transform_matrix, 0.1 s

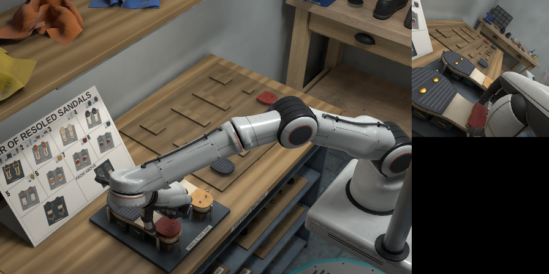R 476 464 921, 0 0 -100, 0 -100 0, 36, tips 22 28 177, 22 107 178, 9 64 89, -15 61 80, -31 60 73. Base. Camera -233 1222 2130, 45 -60 -66, -79 -61 2
matrix: 1.000 0.005 0.001 0.476 0.005 -1.000 -0.003 0.464 0.001 0.003 -1.000 0.921; gripper: 0.036; thumb: 0.022 0.028 0.177; index: 0.022 0.107 0.178; middle: 0.009 0.064 0.089; ring: -0.015 0.061 0.080; little: -0.031 0.060 0.073
base: 0.000 0.000 0.000

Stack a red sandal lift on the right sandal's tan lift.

matrix: 1.000 0.005 0.001 0.476 0.005 -1.000 -0.004 0.464 0.001 0.004 -1.000 0.920; gripper: 0.021; thumb: 0.023 0.040 0.175; index: 0.023 0.094 0.176; middle: 0.009 0.063 0.089; ring: -0.015 0.061 0.079
